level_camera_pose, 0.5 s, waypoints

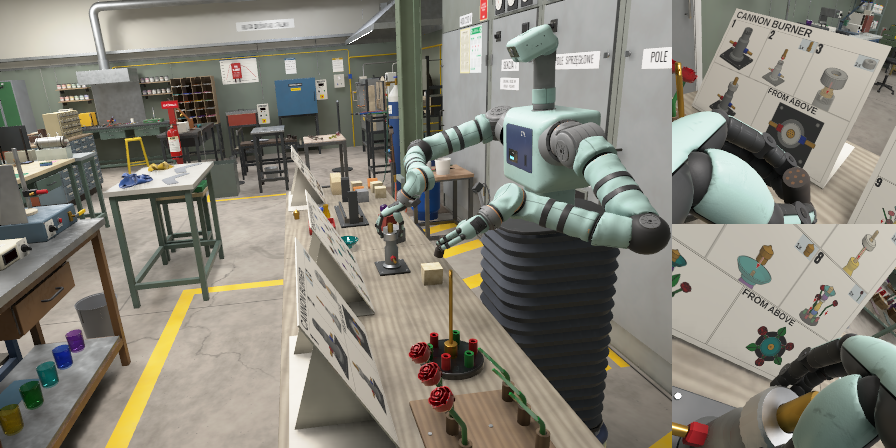R 138 508 1452, 0 100 0, -94 0 33, 45, tips 11 10 104, 20 66 106, 5 69 106. L 237 430 1133, -72 58 38, 47 0 88, 12, tips 12 -25 104, 19 -49 105, 5 -49 105. Base. Camera 629, -2 30 95, 100 8 0
R535627613500600500406500533045t500500500i500500500m500500500 L559607533428558538547500588012t500500500i500500500m500500500 B500500500

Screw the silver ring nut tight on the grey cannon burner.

R535627613500600499409500457039t502506500m501499499 L559607534428558538547500588000t502485495i499506498m500507497
